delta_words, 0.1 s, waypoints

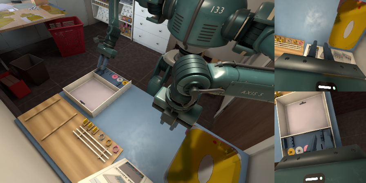R -174 502 640, -34 82 -46, -80 1 61, 25. L 127 364 205, 6 100 7, 80 -1 -60, 22. Base. Camera 1371, 6 74 67, 100 -8 0

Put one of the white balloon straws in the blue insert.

R right 1 up 3 near 6 tipaway 0 close 14 L up 1 tipaway 0 B500500500
